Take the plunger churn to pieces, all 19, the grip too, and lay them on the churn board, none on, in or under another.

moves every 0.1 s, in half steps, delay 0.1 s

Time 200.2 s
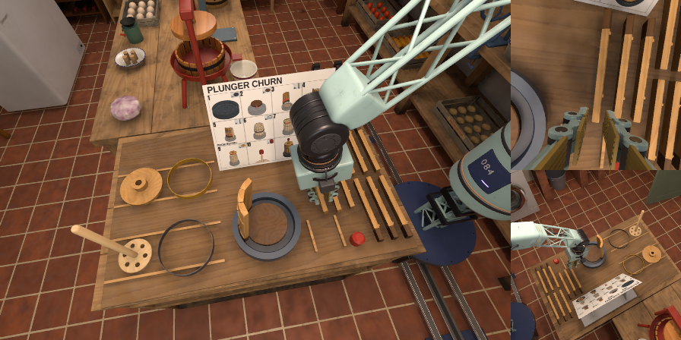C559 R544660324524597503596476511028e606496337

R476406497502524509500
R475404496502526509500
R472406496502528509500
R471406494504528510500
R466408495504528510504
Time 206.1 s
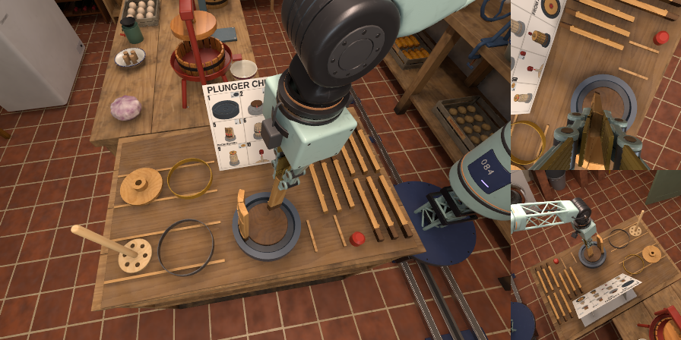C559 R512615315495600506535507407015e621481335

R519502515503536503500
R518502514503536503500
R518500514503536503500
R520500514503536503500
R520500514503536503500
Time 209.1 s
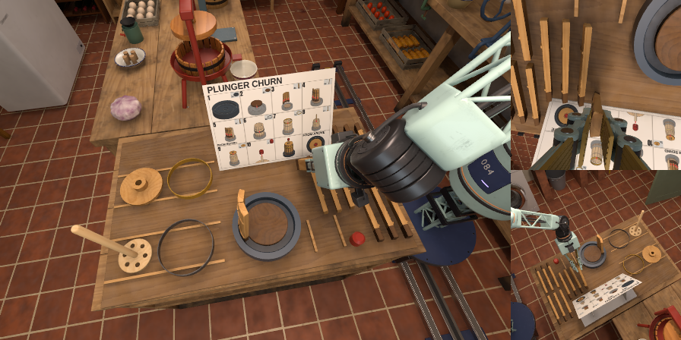C559 R538642337493586551402502483015e622484322

R507552448482494486500
R504564453476496482500
R502572463472500477500
R499572474467502476500
R498568483466506477500
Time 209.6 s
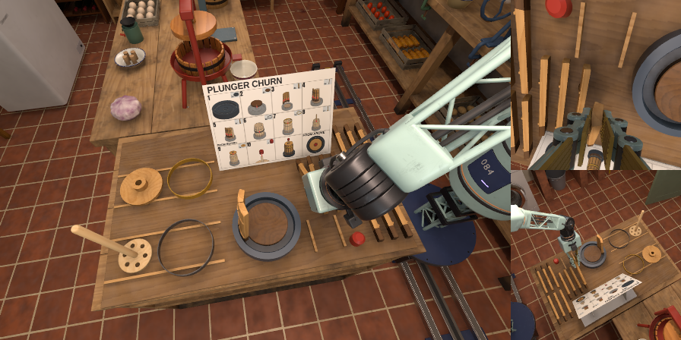C559 R539656325505592538403514479016e614492319

R496566493466510480500
R496562498470512481500
R497554500474510486500
R497546500476510492500
R499538501480510496500
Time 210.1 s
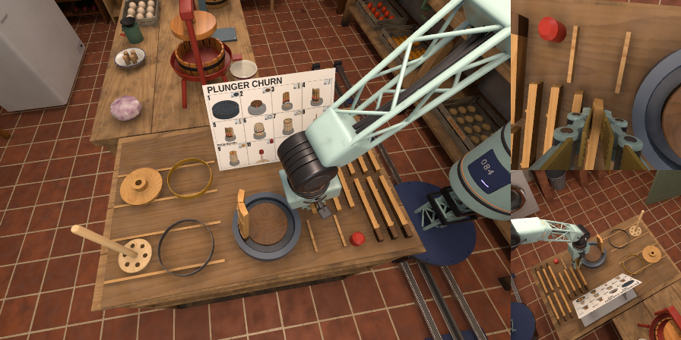C559 R539672323524596515405526482016e600506329

R499532501485508498500
R500524500489506499500
R500516500492504500500
R499508501
hold
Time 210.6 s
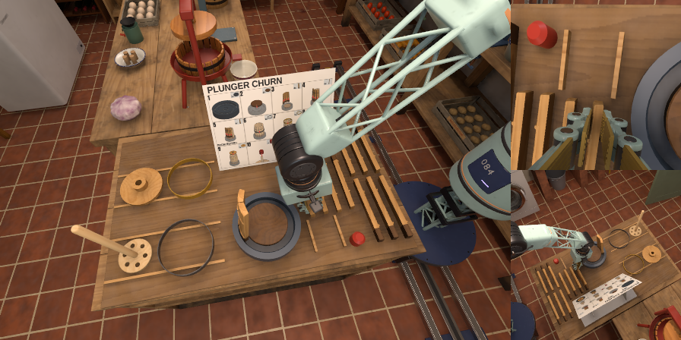C559 R539679323526596504405526486015e596511334

hold
R500506500499500501515
R500506500499500501509
hold
hold
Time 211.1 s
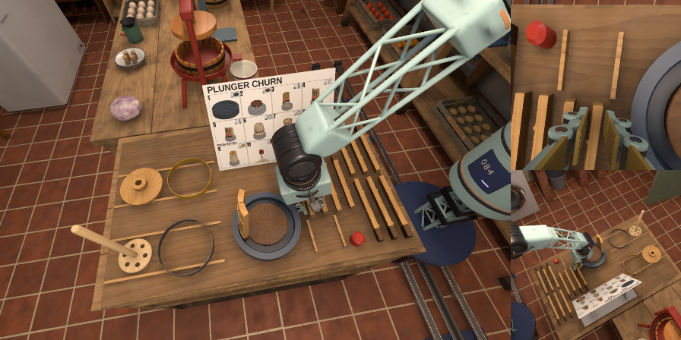C559 R539679323526596504405526486025e596511335

hold
hold
R496484498
R490466498
R486448499
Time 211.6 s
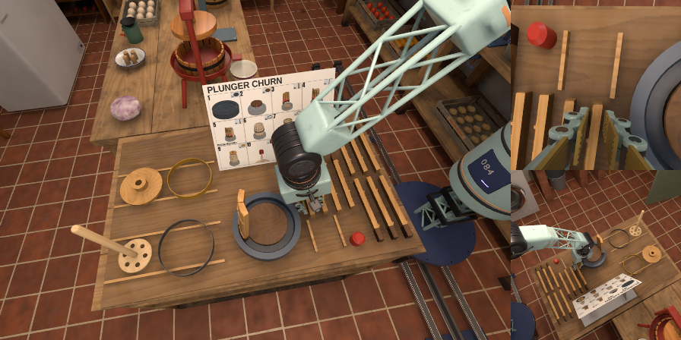C559 R538677322526597503405526485024e596510335

R483438499
R482428498501502501500
R482420498500502503505
R480410496500504506500
R480404496500508508503
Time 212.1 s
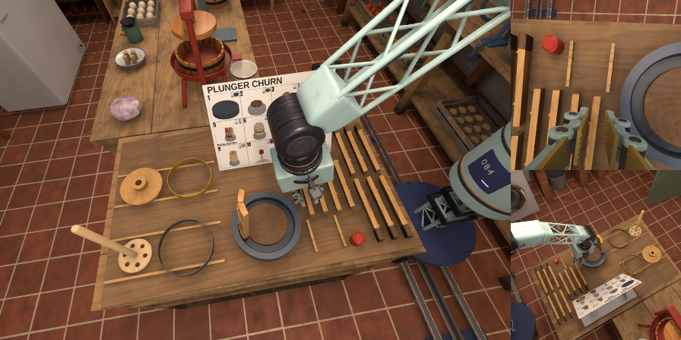C559 R534658322523597503404524487024e602502336

R485398495501510510500
R483396496499510511500
R482398495499510511500
R476398494499510511500
R462404491499510511500
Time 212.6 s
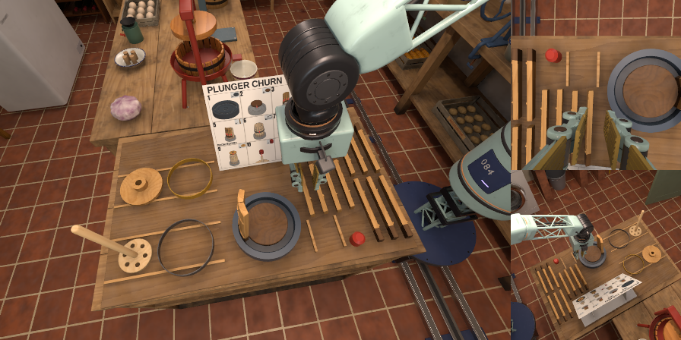C559 R529631321513599501401513496027e615486339

R445416487499510511500
R426444480499510511500
R409472477501510510505
R398500473501508510500
R395514473499506511500
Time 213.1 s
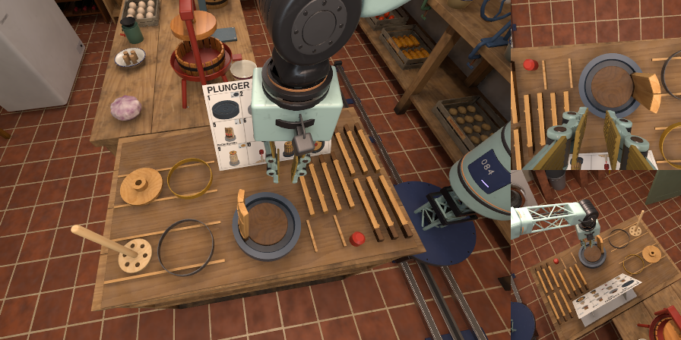C559 R510614316503600500400503505031e617485338

R398520473499506511500
R406526476499506511500
R434540484498504510500
R466548492500502508500
R485550498498502507503
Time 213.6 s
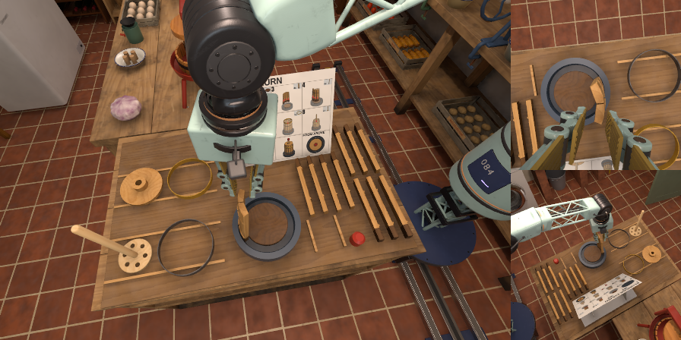C559 R489619311498600500400498509032e602503334

R493550498500500506503
R497542500500500503503
R501528499500500503496
R500514500
hold
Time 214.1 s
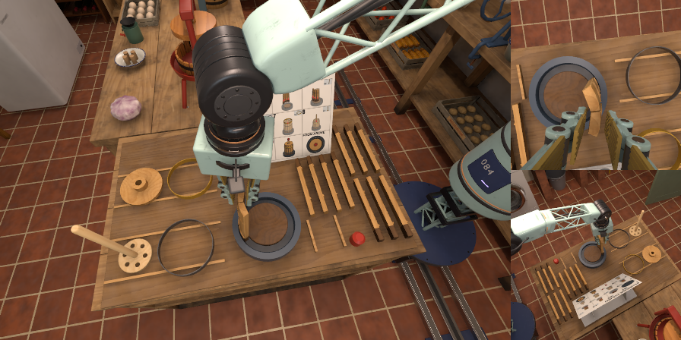C559 R487631310496600500401496510030e599506333

hold
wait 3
R500500500500500500470
hold
hold
hold
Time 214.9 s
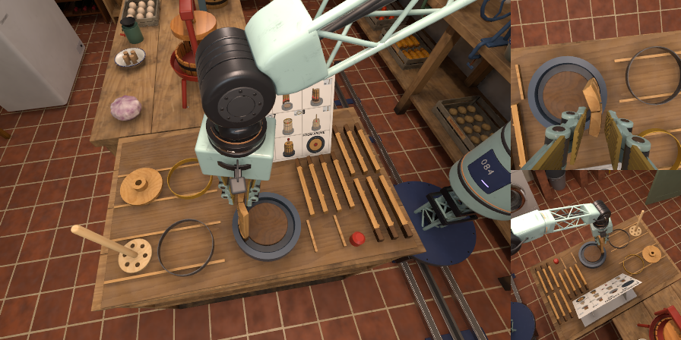C559 R487631311495600500401495510027e600506333

hold
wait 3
R500496500
R500492500
R500486500
R500484500
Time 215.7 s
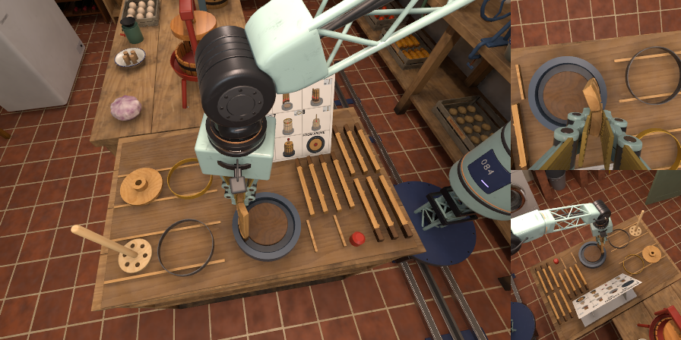C559 R487630311495600500401495510015e600505333

R499482499
R499482499
R500482500
R500484500
R500486500
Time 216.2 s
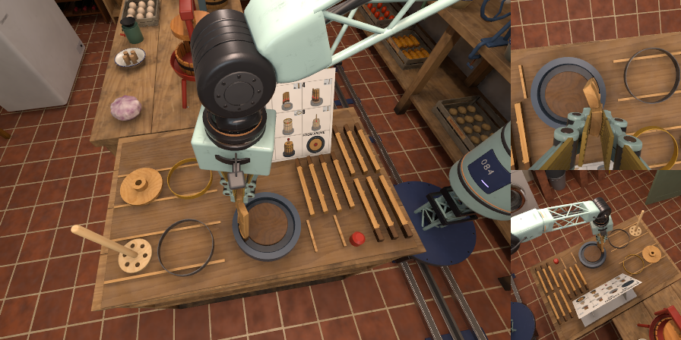C559 R487626310495600500401495510015e601504333

R500490500
hold
hold
hold
R500484500
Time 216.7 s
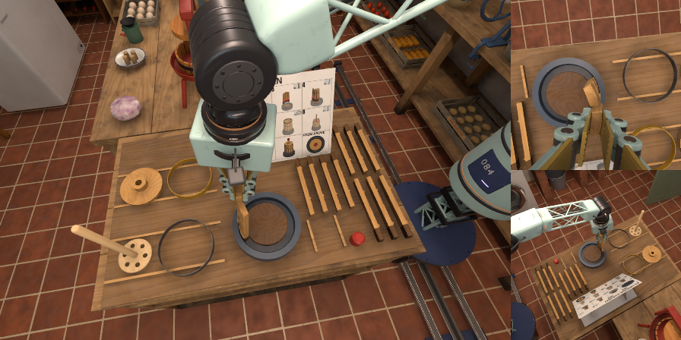C559 R487624310495600500401495510015e601503333

R499468501500498500500
R499460511499486499500
R496466522500476497500
R495478531500468497500
R495490531500466497500
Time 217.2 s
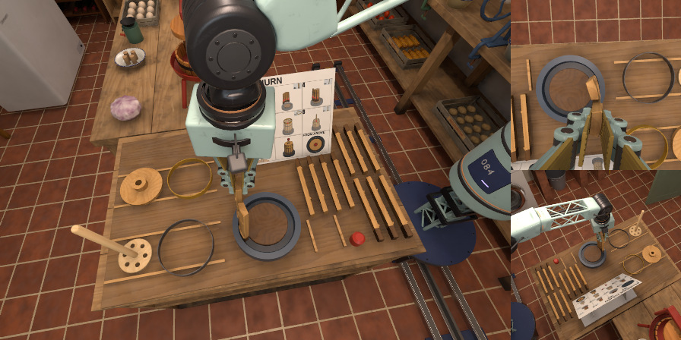C559 R487617313496600500400496500015e602502335

R497500532500466497500
R497500530500466494500
R498500528500466494500
R500502527500466494500
R501502526499464496500
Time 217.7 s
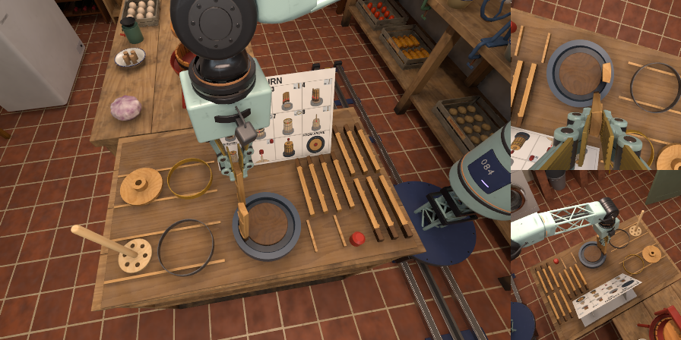C559 R486615321500600499405499468015e600504340

R502500523497464494500
R502502523498466491500
R503504521498466491500
R503504521498466491500
R505502520498466491500
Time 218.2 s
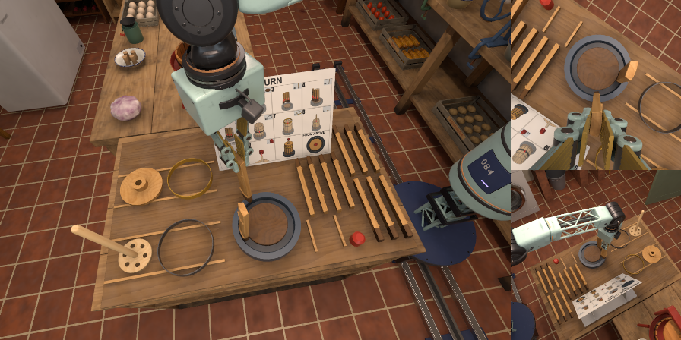C559 R486616327505600498419503442015e596508344

R505504520498466491500
R505504520498466491500
R503504521498466491500
R503506521498466491500
R506506522498466491500
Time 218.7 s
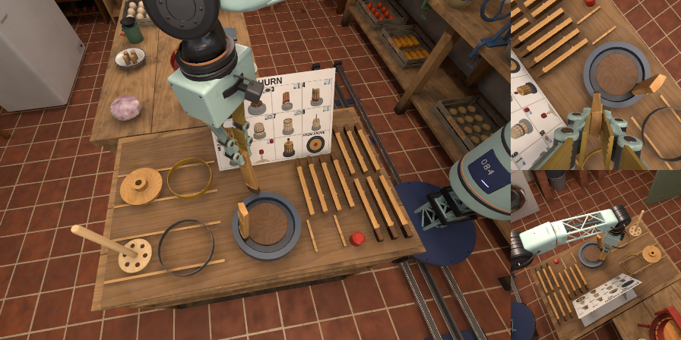C559 R488617333514599498445506417015e592514346

R507504520498468491500
R509508522498468489500
R510512520496466487500
R515516519497466484500
R517520519495468483500
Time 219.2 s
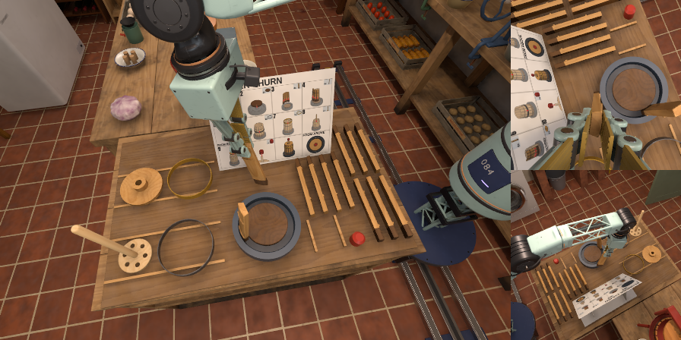C559 R490618339523597501475507403015e587521348

R522526518495472480500
R527530518496474477500
R533536516496474474500
R536544516497476470500
R535552515499480472500
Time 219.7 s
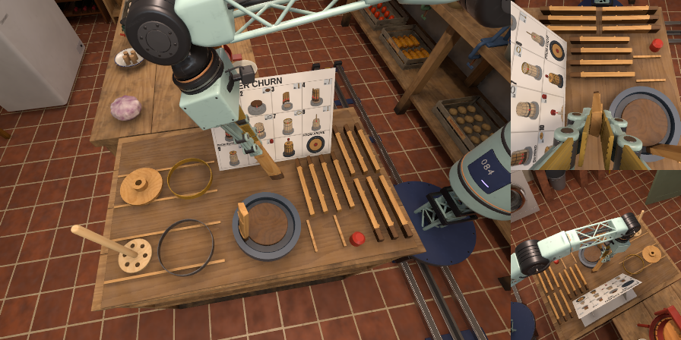C559 R496625344539592504503503400015e581535349

R525560513497484476500
R511558506497490484500
R494554500497494494500
R475550496497496503500
R458546495494494511500
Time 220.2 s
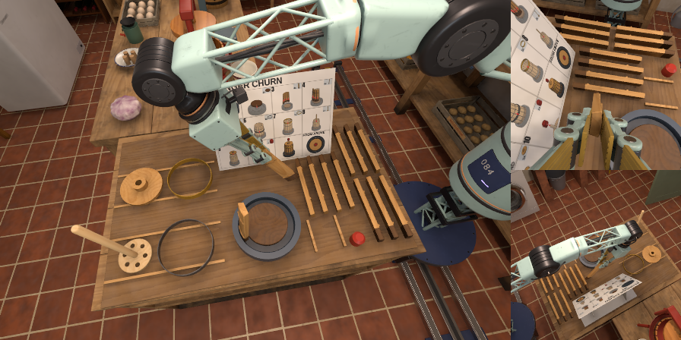C559 R501638346552585507516499401015e573554349

R446548494488494516500
R444560494482494522500
R445570496480498526500
R446566497477502528500
R449562497476506533500
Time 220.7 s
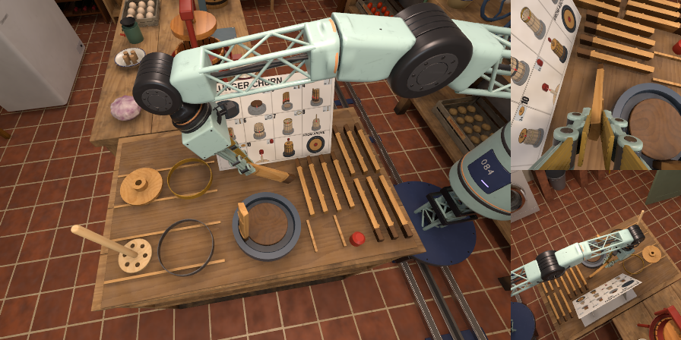C559 R488653345542591500522490403015e570566351

R458558498476508533500
R466556498478510533500
R473548500481512530500
R482542500487514528500
R487538501492512524500
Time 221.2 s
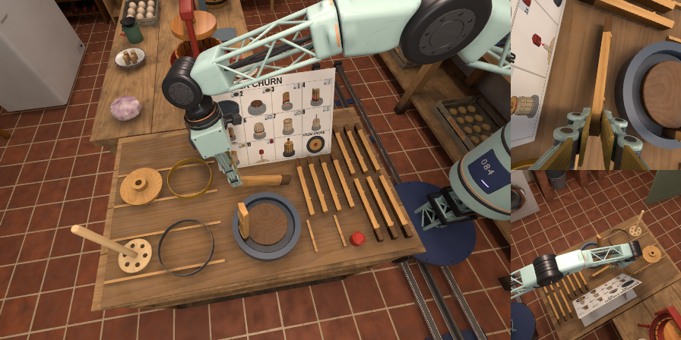C559 R478669344522596481520476405015e573553360

R492532500496510520500
R493528501498508515500
R497522503498506510500
R499514501500504508500
R500508500
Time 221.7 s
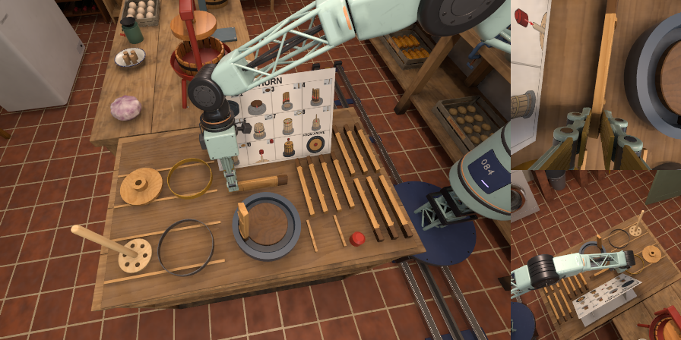C559 R476678344507596475515474405015e576544363

hold
hold
R500502500500500500515
R500502500500500500509
hold
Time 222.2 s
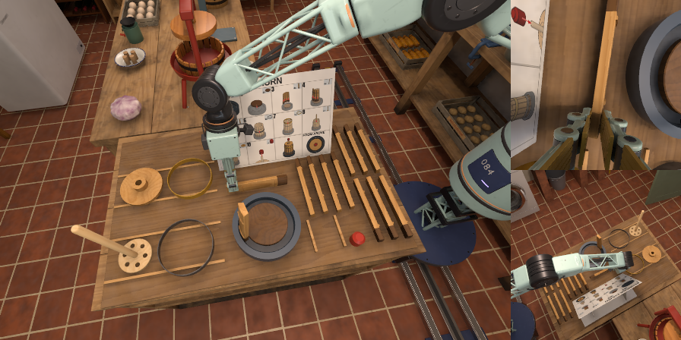C559 R476679344505597475515474404015e577543363

hold
R500500500
hold
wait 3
R498486504
R500468508
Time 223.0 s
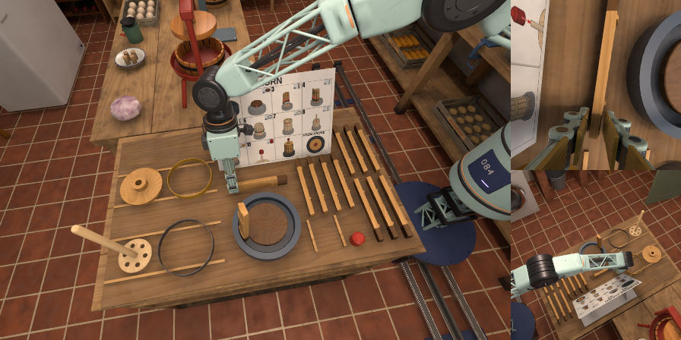C559 R476679344505597475515474404024e577543363

R499448514
R498436515500502500500
R496426514500508500500
R500418508501514499504
R503416500504524496500
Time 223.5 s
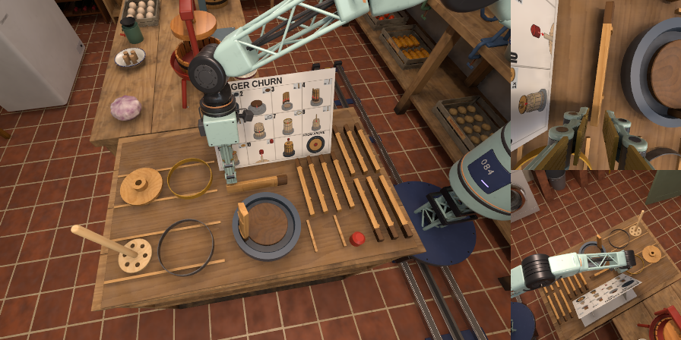C559 R476668347504597475513474404024e580534365

R503418492506532495500
R502422487506534495500
R502424487507536496500
R504426486504536496500
R506426486504534496500
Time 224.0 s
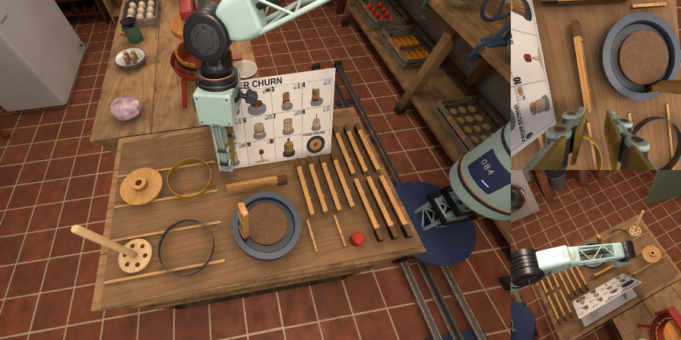C559 R476644346499598479483479404028e588519362

R502424487507536496500
R502426485507536496504
R505432479506534495500
R506442473506534495500
R511452461506536495497
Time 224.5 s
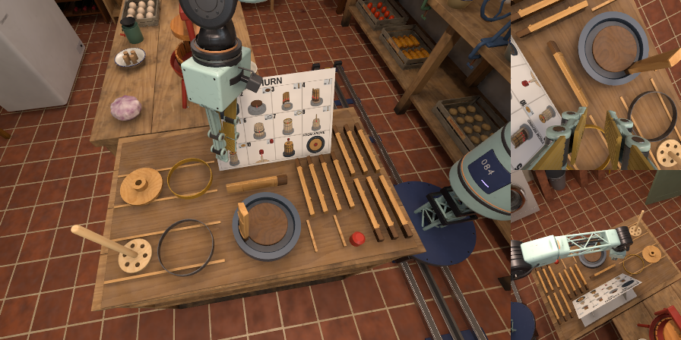C559 R477624341495599484452484414032e595508357

R515460451506536497500
R519472440506536497500
R521486425507534496500
R523502412506534495500
R528508402506534495500
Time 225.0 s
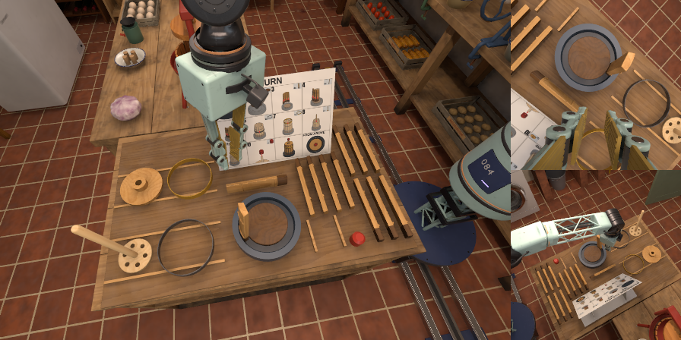C559 R481615327494599491425490435029e600502346

R529512401506532497500
R528520408506530497500
R519532437503520497500
R507546469500510497500
R502550490
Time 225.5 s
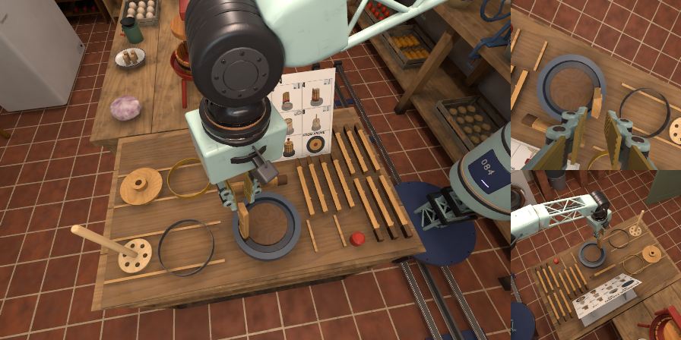C559 R488619303495600499410495458029e603502331

R500546497497500500500
R499538499
R499528501
R500512500
R500502500
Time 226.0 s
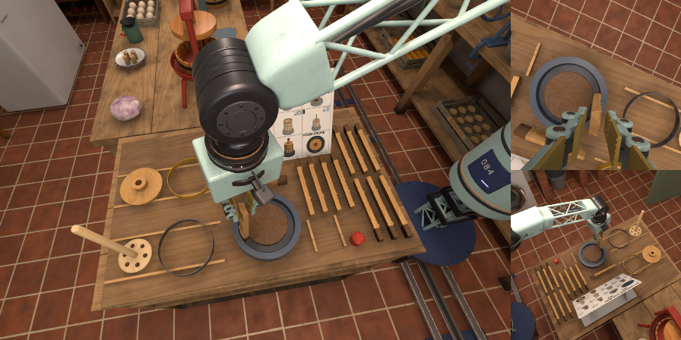C559 R488631302496600498409496459029e600507330

hold
hold
R500500500500500500471
hold
hold
hold
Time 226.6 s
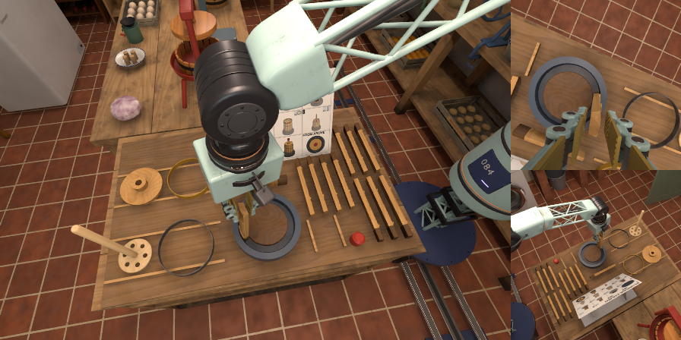C559 R488631302496600498409495459028e600507330

hold
hold
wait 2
R500496500
R500492500
R500488500
